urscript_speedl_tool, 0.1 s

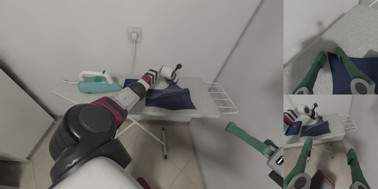R 298 290 127, 8 55 83, 90 31 -30, 100. L 232 483 636, 40 71 58, 82 0 -58, 30. Camera 1386, 0 70 71, 100 0 0

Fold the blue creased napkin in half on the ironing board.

speedl(in_tool([0.000, 0.000, 0.000, 0.00, 0.00, 0.00]), a=5) # right
rq_move(0) # right
speedl(in_tool([-0.020, 0.004, 0.013, 0.03, 0.05, 0.04]), a=5) # left
rq_move(255) # left
